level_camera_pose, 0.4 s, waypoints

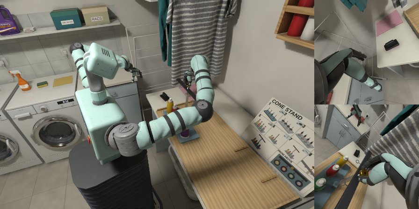R 155 533 889, 0 100 0, -27 0 96, 18, tips 12 22 104, 21 51 106, 5 54 105. L -193 634 1181, 0 100 -1, -63 -1 -77, 81, tips 13 10 103, 18 -89 104, 3 -90 105. Base. Camera 861, -3 60 80, 100 6 0
R539633472500600500473500596018t500500500i500500500m500500500 L452659545500600499437499423081t500500500i500500500m500500500 B500500500

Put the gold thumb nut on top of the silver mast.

R539634472500600500473500596003t502518494i498489496m500494498
